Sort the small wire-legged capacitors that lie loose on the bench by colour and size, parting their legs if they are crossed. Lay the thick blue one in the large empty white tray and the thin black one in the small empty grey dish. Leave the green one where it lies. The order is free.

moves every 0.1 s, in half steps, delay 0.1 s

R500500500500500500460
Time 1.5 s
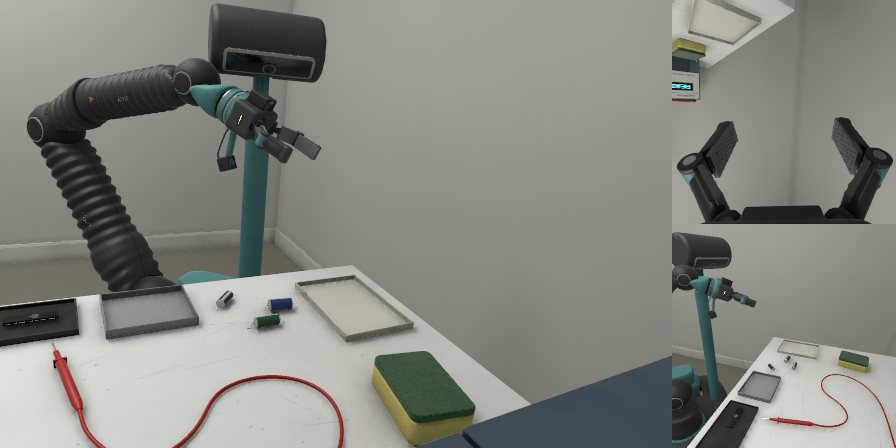C517 R489535444585538463537508593096e358545504

R497506488501498504460
R496514472503494512460
R498518460501490514500
R496520454502486518460
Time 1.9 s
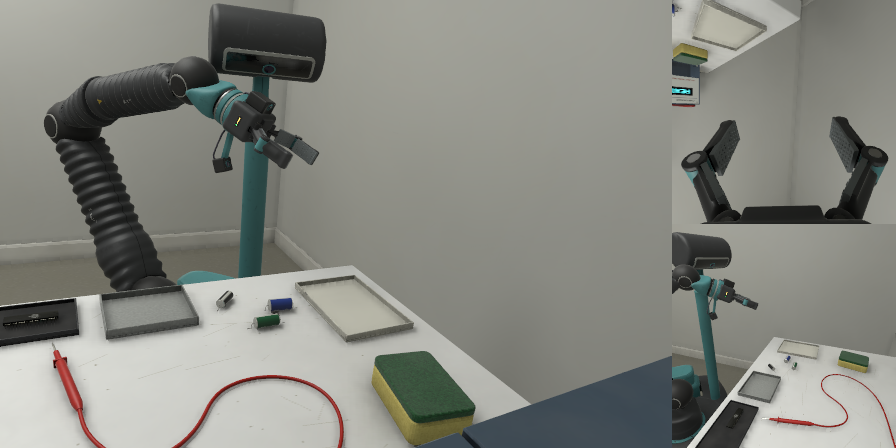C517 R489538438583545468531510594069e368543514

R494522444501482524460
R492524436502480528473
R493528428501476535500
R488534415501468543500
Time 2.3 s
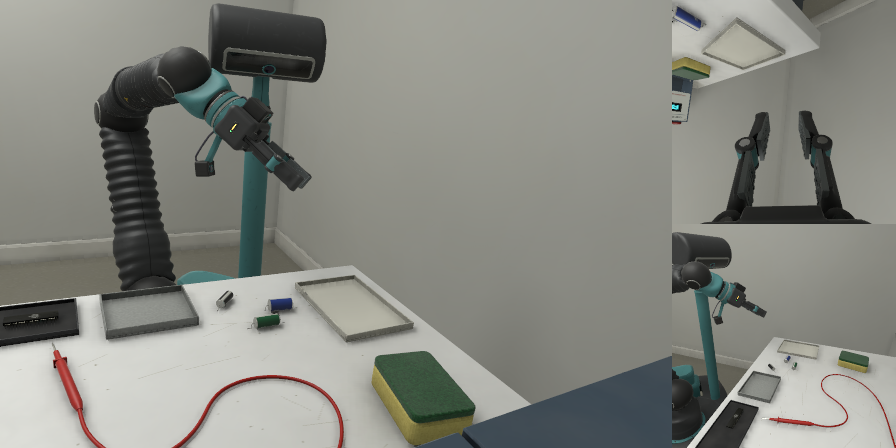C517 R487542426577561479516514598032e391534515

R485538403499460551500
R484540397497458554500
R487542399497460552500
R488544406496464546500
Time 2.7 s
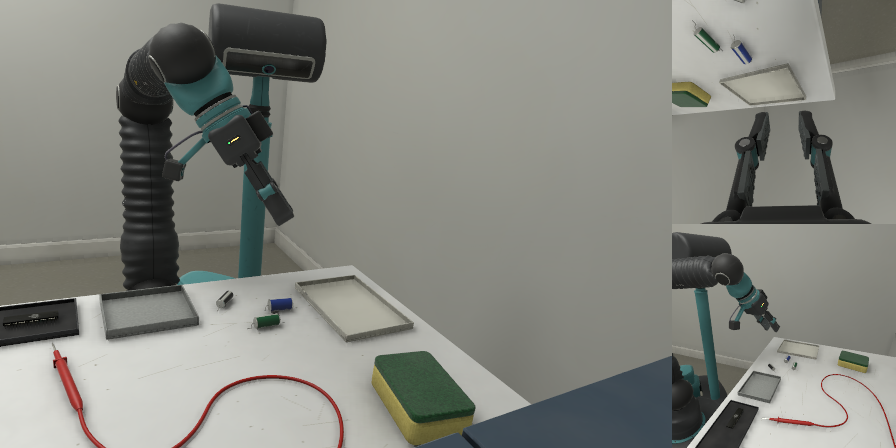C517 R484550405553585498481514597032e410524490

R493544420494470538500
R500542445495478526500
R504534471497488517500
R502516489
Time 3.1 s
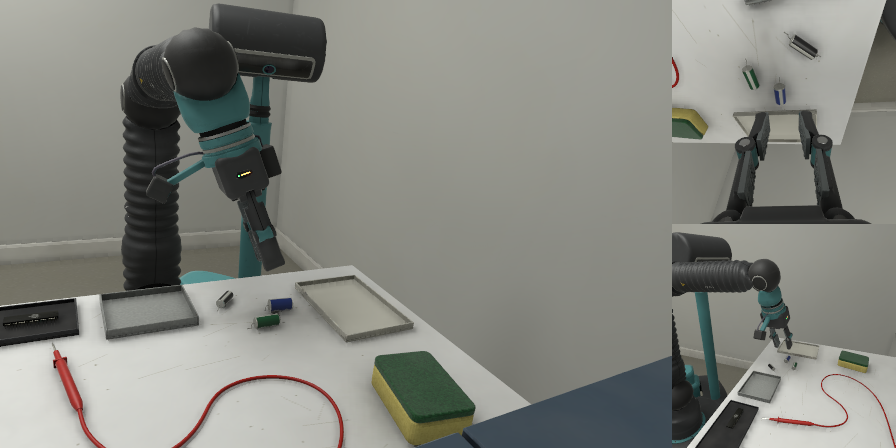C517 R483559392534594503462510592032e418523474

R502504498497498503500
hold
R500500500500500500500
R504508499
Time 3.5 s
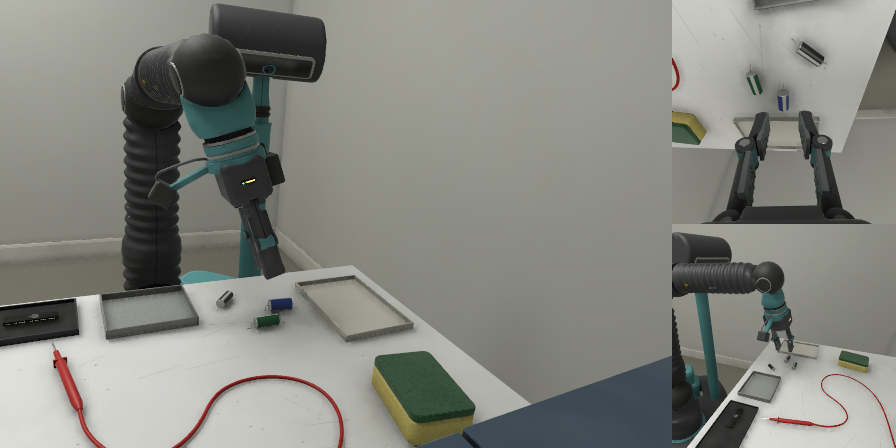C517 R483559392534594503462511592032e418523474

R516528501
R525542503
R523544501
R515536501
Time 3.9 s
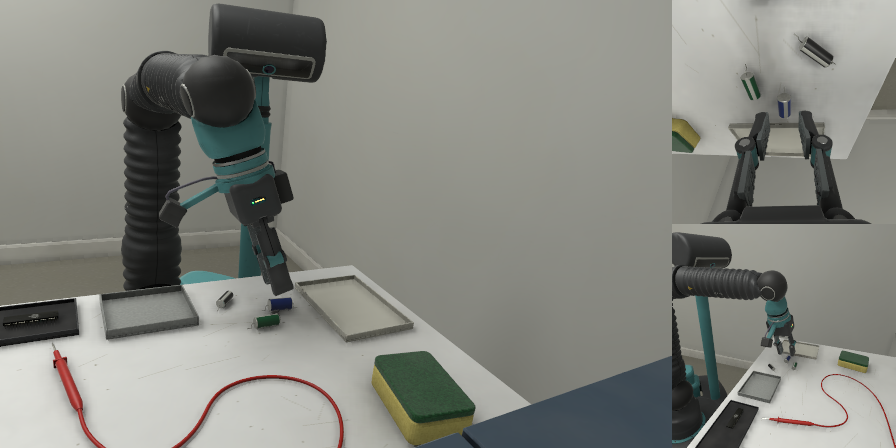C517 R488568392534594503462511592032e419523473

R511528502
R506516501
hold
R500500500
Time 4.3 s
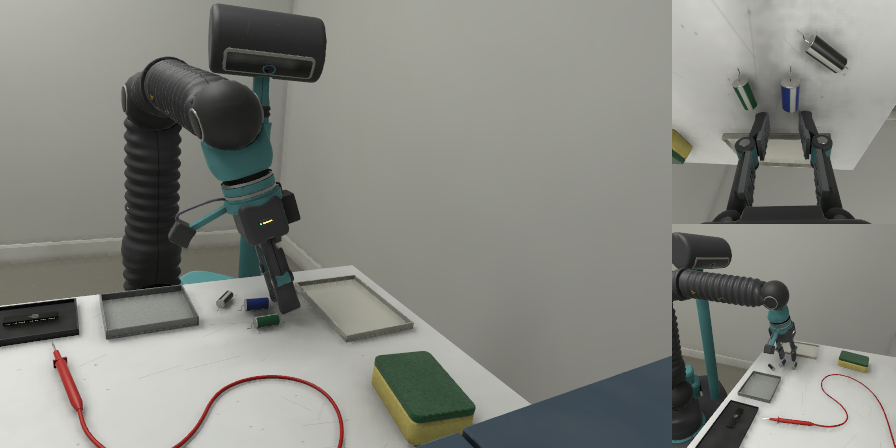C517 R489571393534594503462511592032e419523473

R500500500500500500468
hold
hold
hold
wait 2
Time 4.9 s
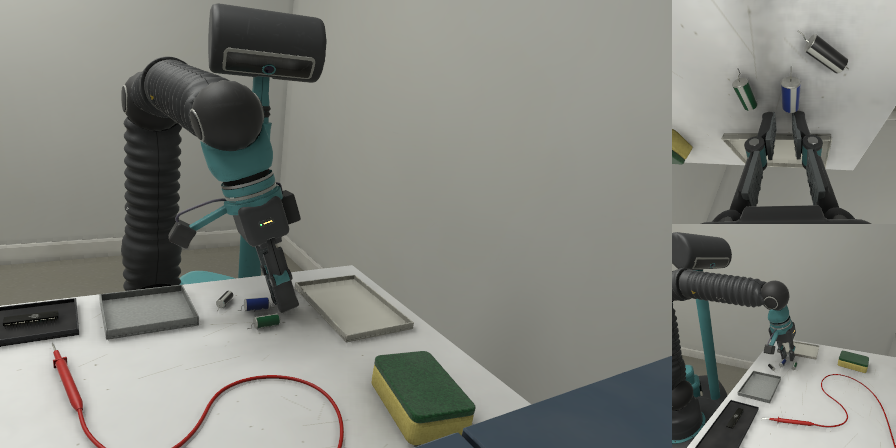C517 R489571392534594503462511592000e419523473

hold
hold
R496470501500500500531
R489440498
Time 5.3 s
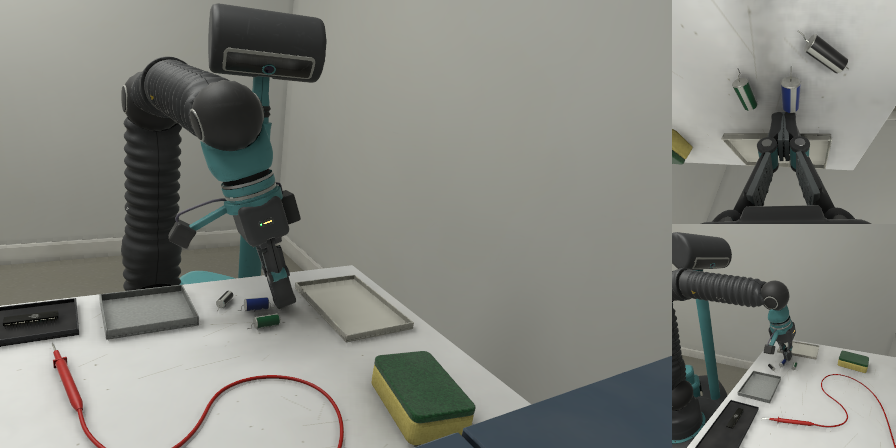C517 R489567393534594503462511592000e419523473

R464434495
R443450492500500500500
R443476492
R458502493
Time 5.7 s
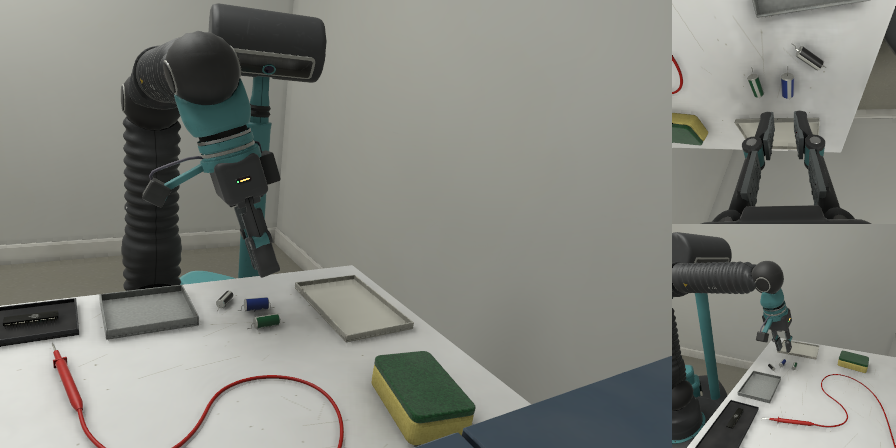C517 R478558391534594502462512592031e418523475

R477510497
hold
R498502500
hold
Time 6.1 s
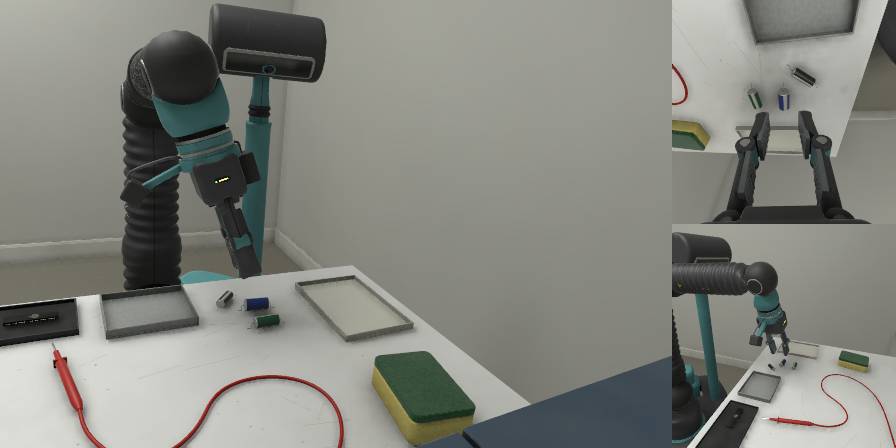C517 R476559391534594503462511592031e417523475

R500504500
R508522500
R516542501
R518546500498502500500
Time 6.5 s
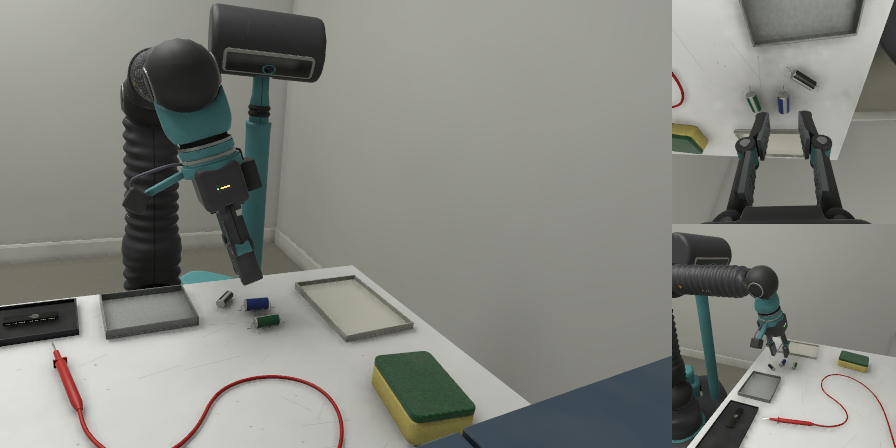C517 R479565391534594503462511592031e417523475

R515540501
R510528500500500500500
R506518501
R504510501
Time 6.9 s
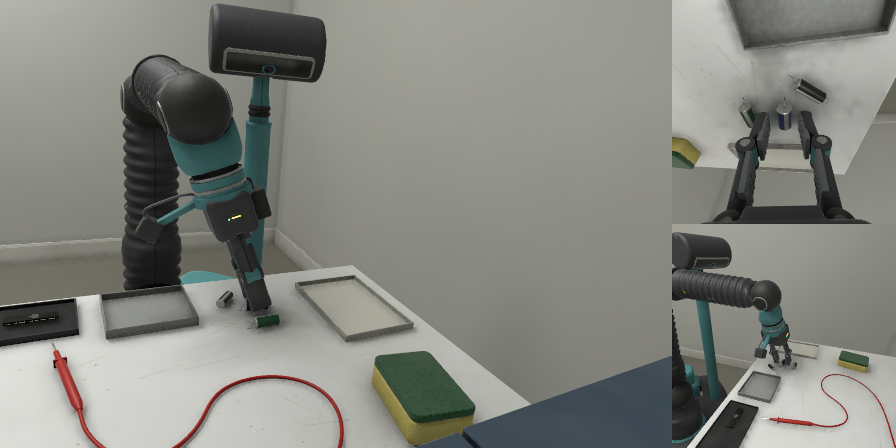C517 R481571391533594502462511592031e418523475

hold
hold
R500500500500500500469
hold
hold
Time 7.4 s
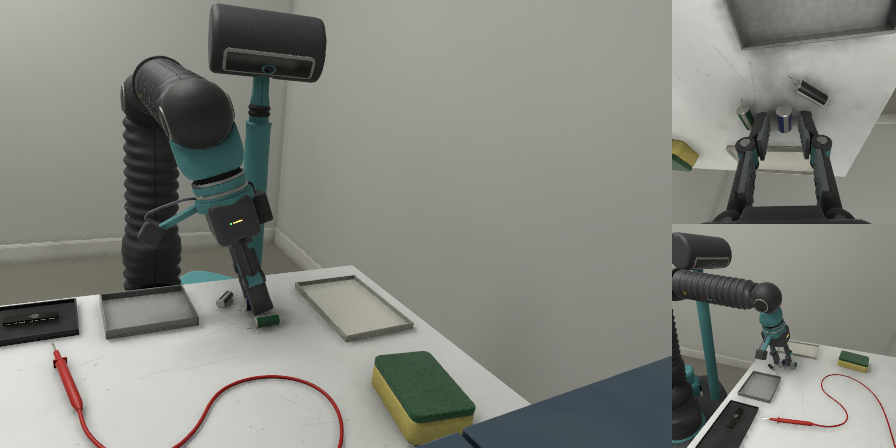C517 R481571391533594502462511592027e418523475

hold
hold
hold
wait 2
R504476501
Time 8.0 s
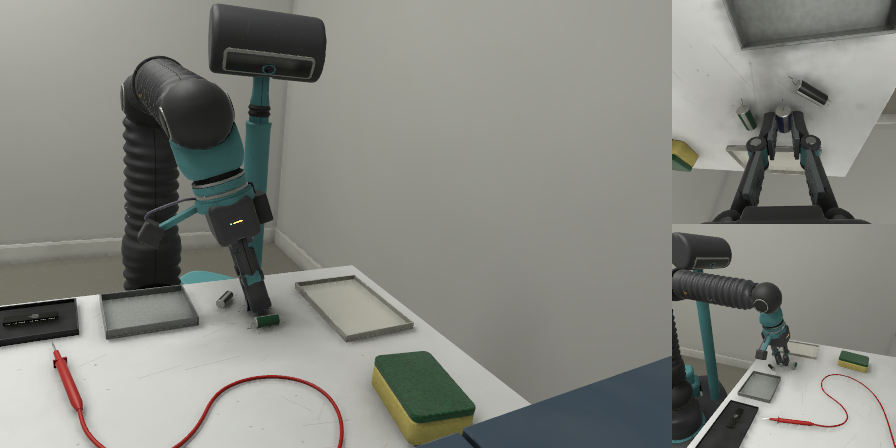C517 R481571391533594502462511592015e418523475

R513452503
R543446511500502500500
R574454519502502500500
R593472523503502497500
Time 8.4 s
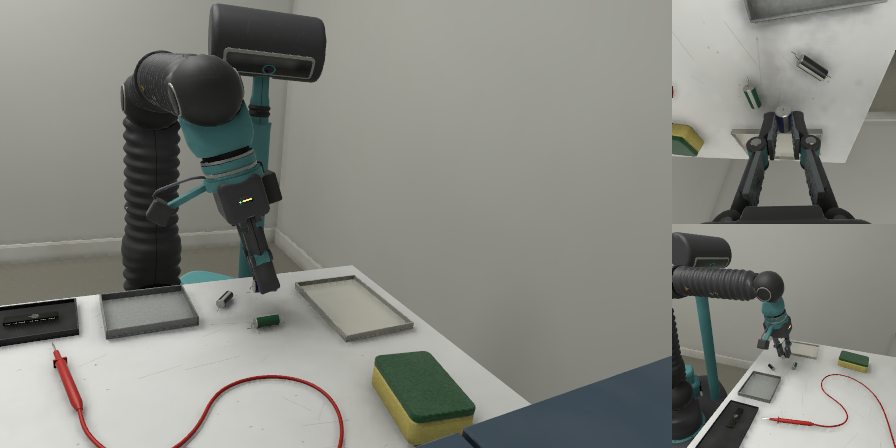C517 R487562392533594502463511592015e420523472

R595492523503504497500
R587512522
R572526519502502498500
R548536512
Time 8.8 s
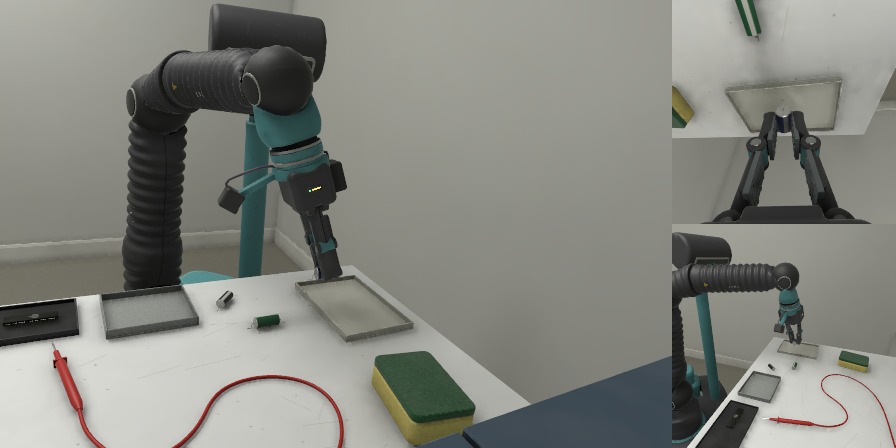C517 R508562398534594503465510593015e425524467

R526542507
R511534502
R502524502500500498517
R500512500
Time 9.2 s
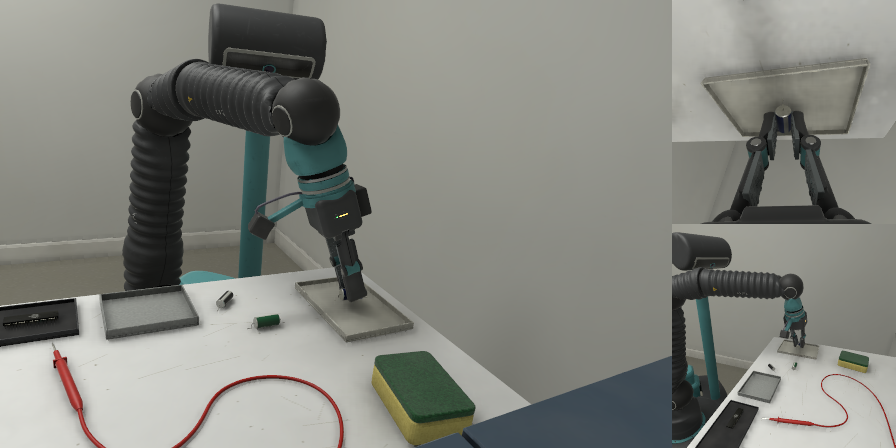C517 R512570398535594503465510593015e426524467

hold
hold
hold
hold
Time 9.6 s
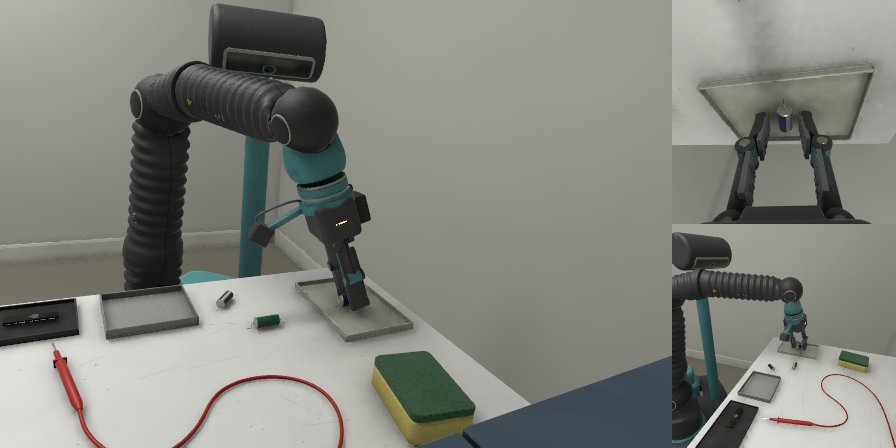C517 R512570398535594503465510593032e426524467

hold
hold
hold
R492470500
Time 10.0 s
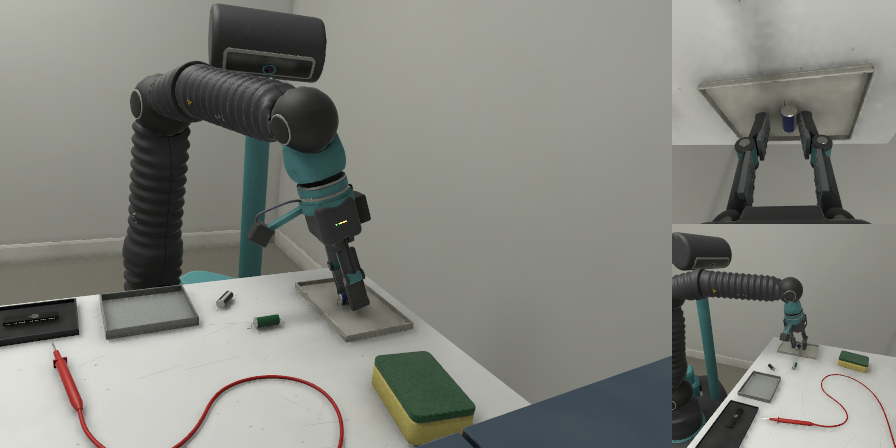C517 R512570398535594503465510593032e426524467

R480442500496494501496
R451440498476478503500
R430458497459460507500
R420472499450450515506
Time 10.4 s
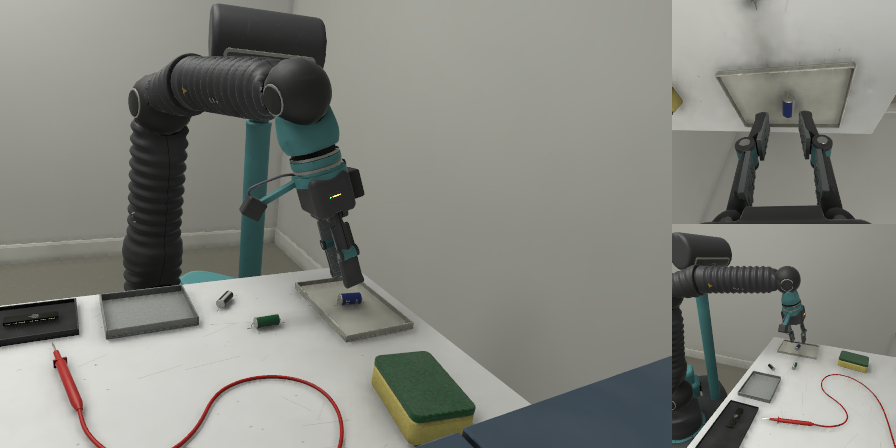C517 R504560398534594496455520587032e420523473

R424486498452448525500
R424494498458448533500
R423498496464448540500
R421502496471450545500
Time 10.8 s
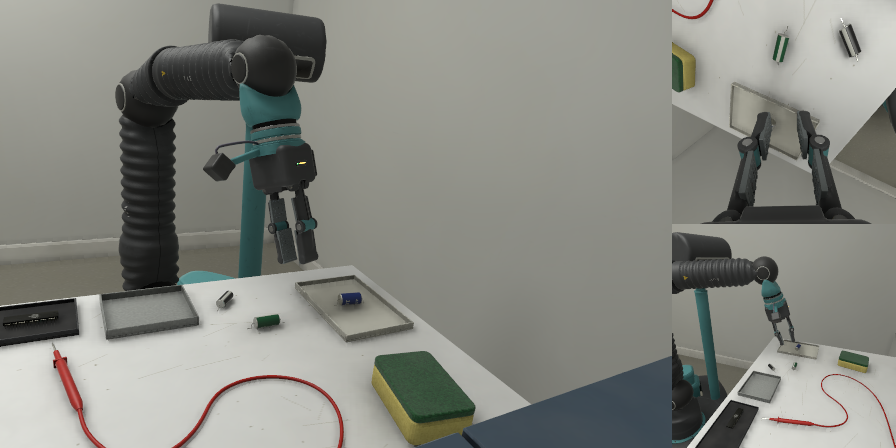C517 R488557398522594476422532554028e411523483

R422506498479452547500
R433510500490462539500
R449512501496474529500
R471508500499486516500
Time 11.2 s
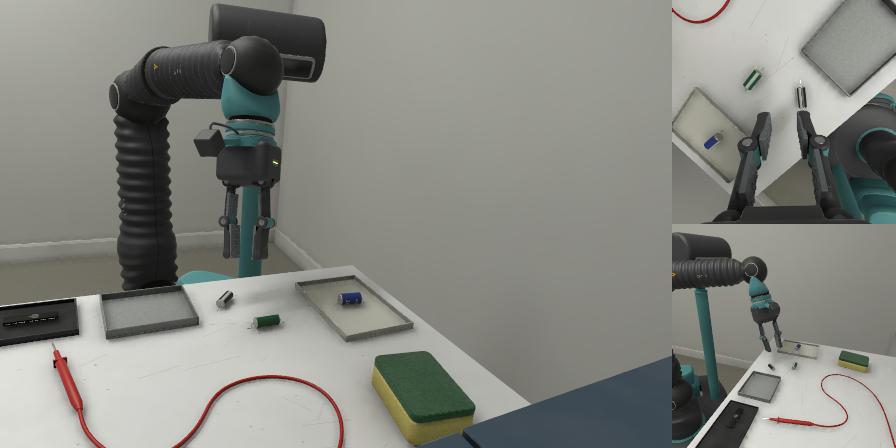C517 R472559397502594467403510521028e408524487

R490504500
hold
hold
R501522494498500500500
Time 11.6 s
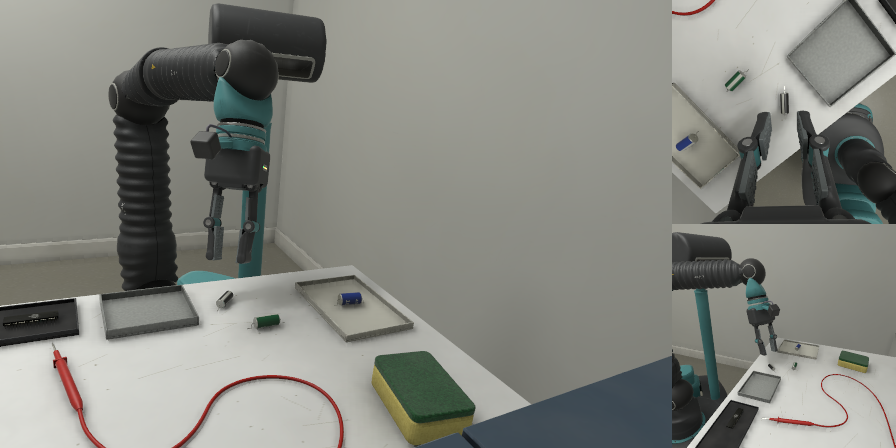C517 R471559397501595468402507519028e408524487

R499544488
R499550486
R499540488
R500530492
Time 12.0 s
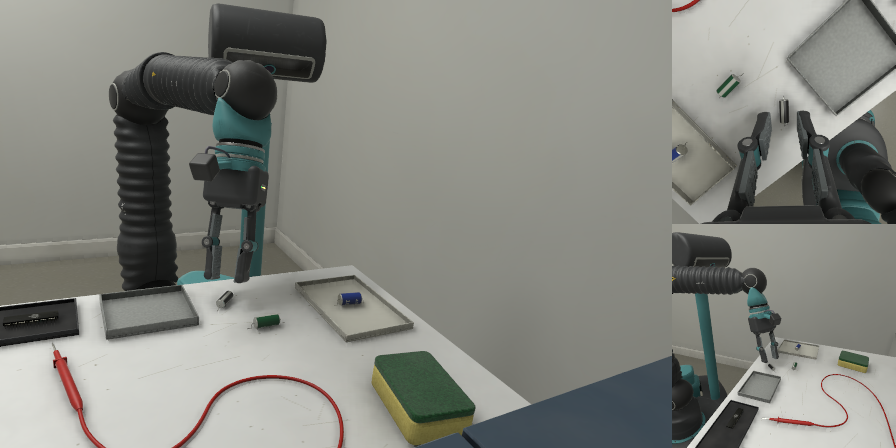C517 R471568395500594467402507519028e408524487

R501518494
R499508496
hold
hold
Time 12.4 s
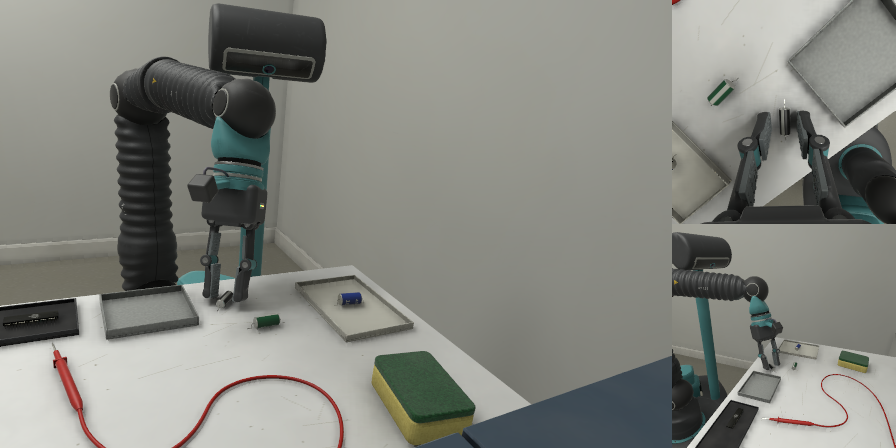C517 R471571394500594467402507519028e408524487

R500500500500500500472
hold
hold
hold
hold
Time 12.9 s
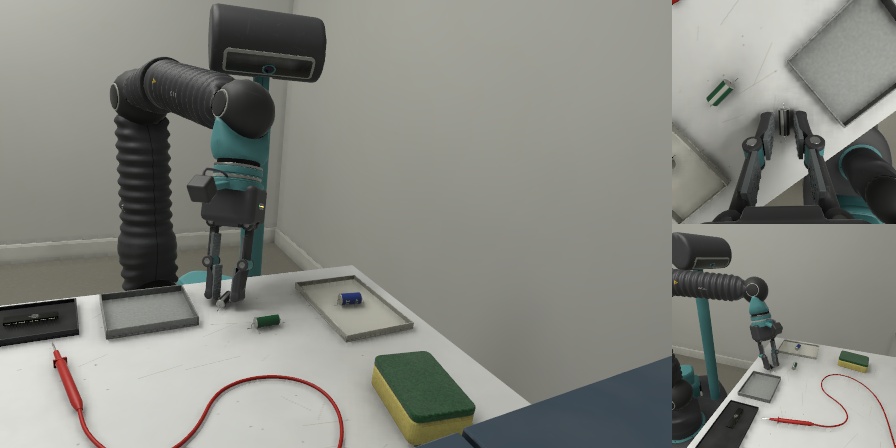C517 R471571394500594467402507519011e408524487

hold
hold
hold
R498480500
R493458495
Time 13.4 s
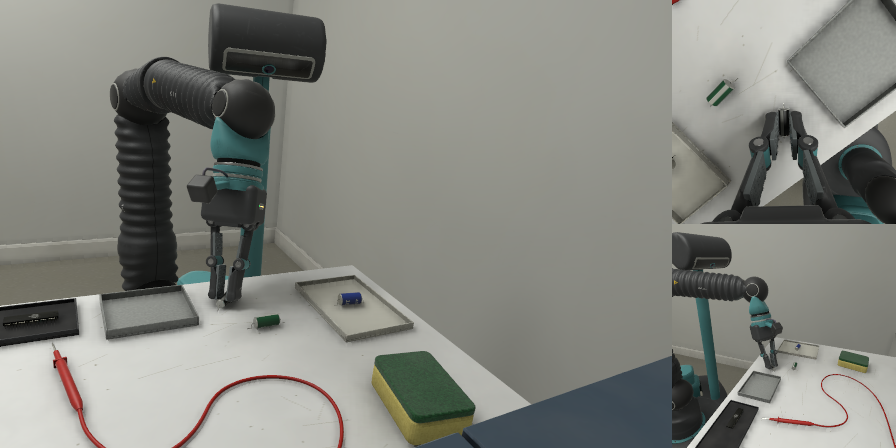C517 R470568394500594467402507519011e408524487

R472446483
R451450470500500502500
R434468461
R430494460499500504500
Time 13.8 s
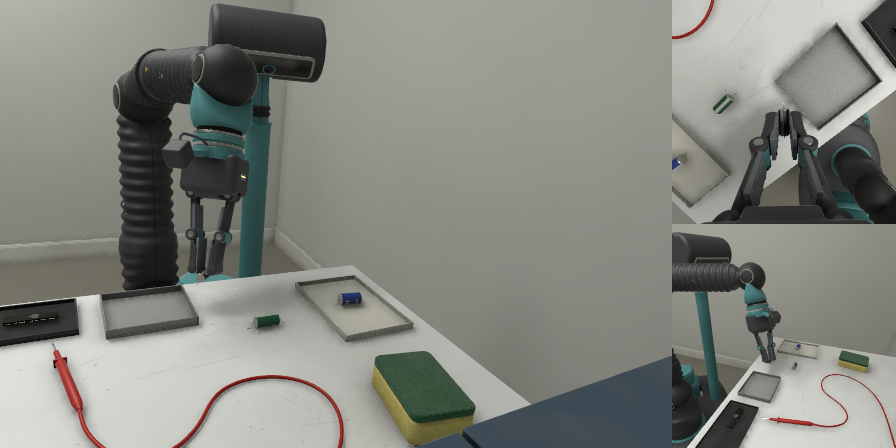C517 R461560388500594467402507519011e410524487

R438518466
R453532473
R472538483
R486536491
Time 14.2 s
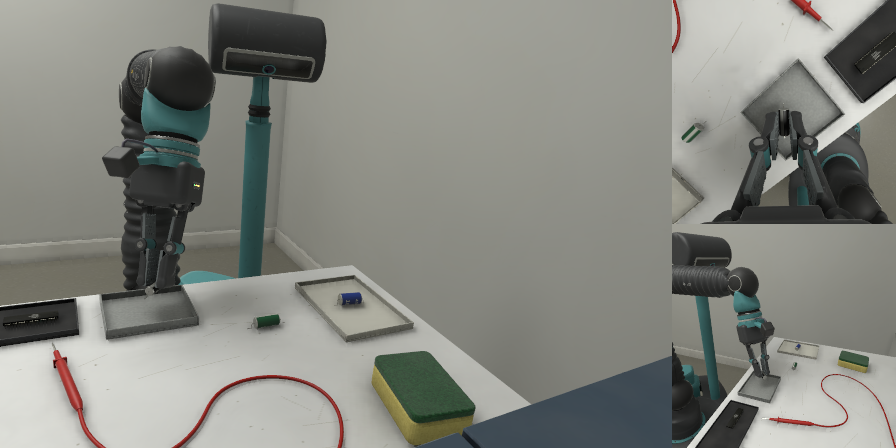C517 R451567382499594467402505518011e411524488

R495528497
R500520500500500500517
R500510500
hold
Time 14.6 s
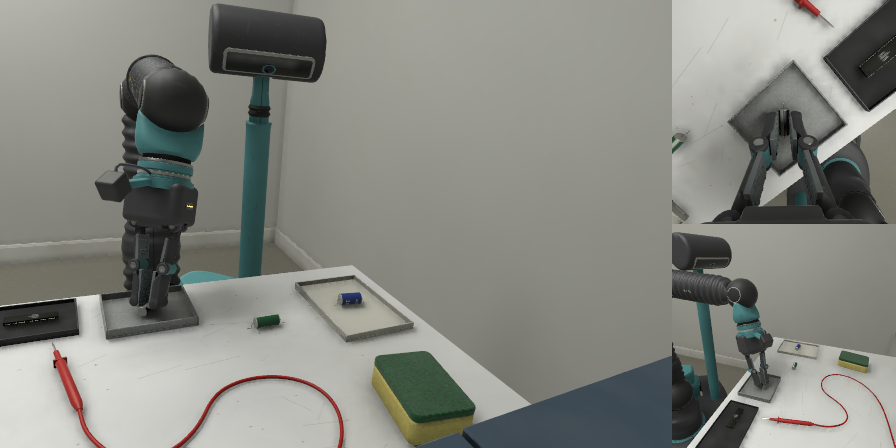C517 R450570382499594467402505518011e411524489

hold
hold
hold
hold
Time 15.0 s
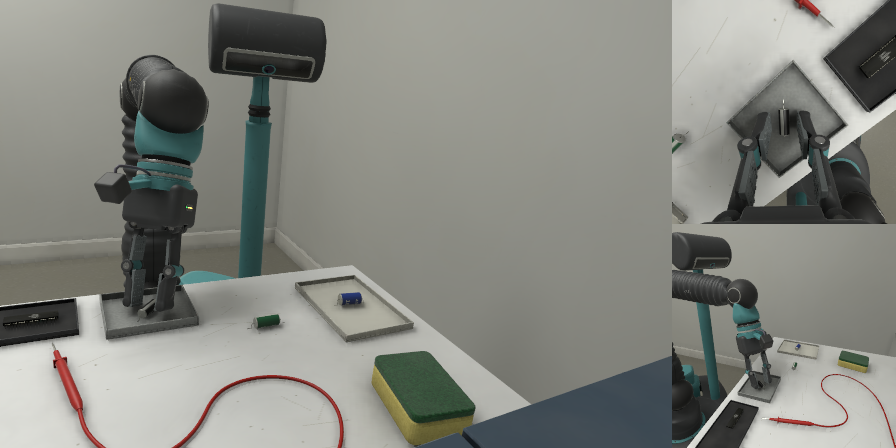C517 R450570382499594467402505518028e411524489

hold
R500476502
R499450506500500500540
R501430514500500500540
R501420522500500500540
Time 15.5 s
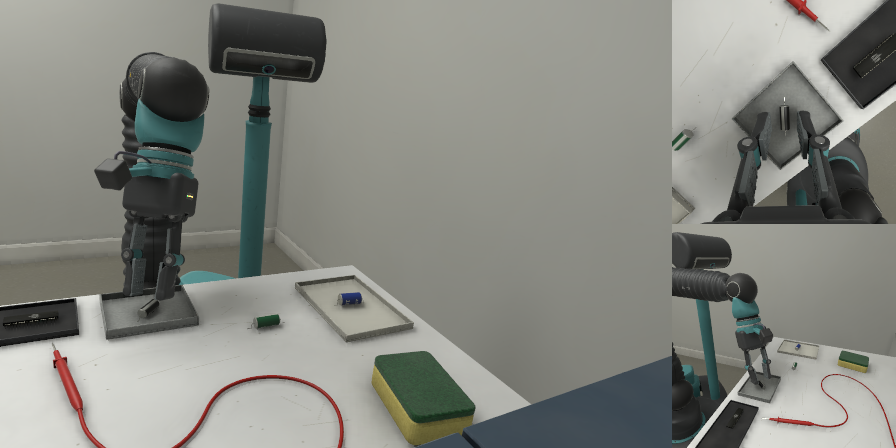C517 R450563383499594467402505518028e411524489

R502418530500500500540
R501424535500500500540
R500438531500500500540
R502454526500500500528
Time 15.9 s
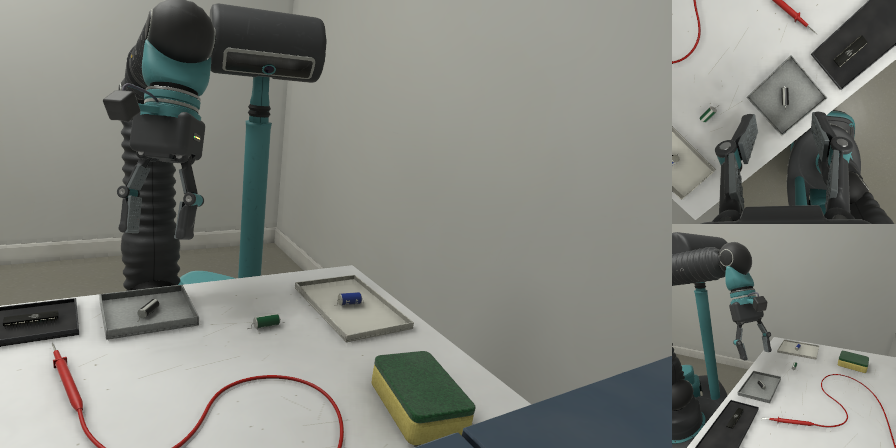C517 R451545390499594466402506518087e410524490

R501476514
hold
hold
R500500500
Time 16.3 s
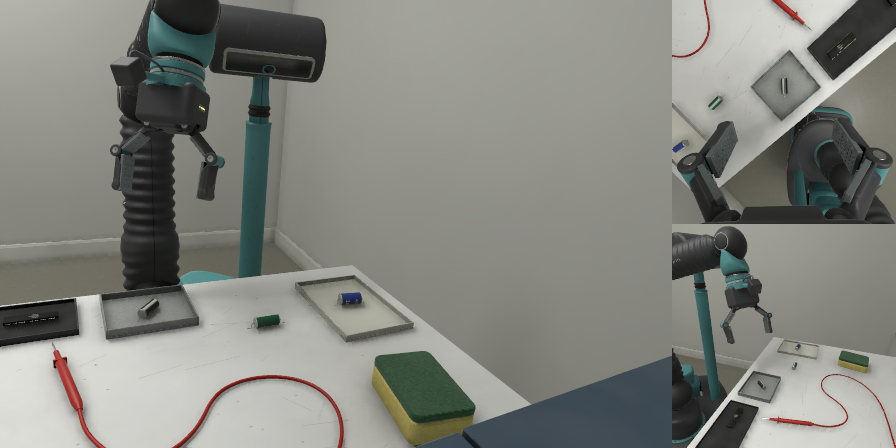C517 R451542392499594466402505518096e410524490

hold
hold
hold
hold
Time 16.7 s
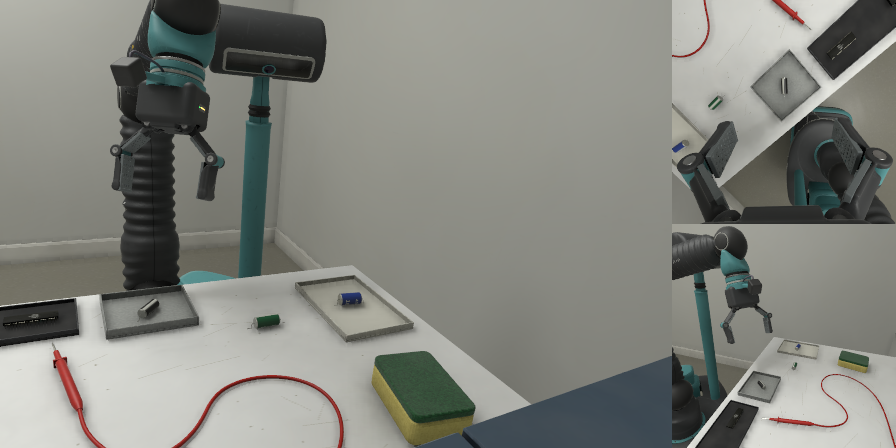C517 R451542392499594466402505518096e410524490

hold
hold
hold
hold
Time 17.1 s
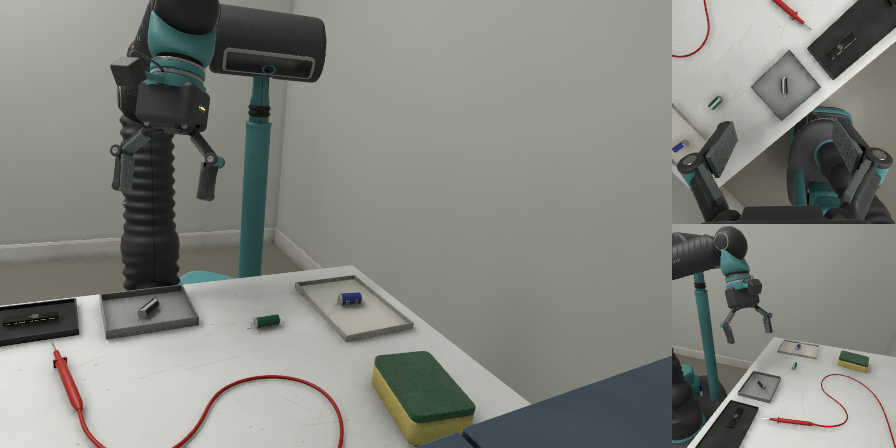C517 R451542392499594466402505518096e410524490

done
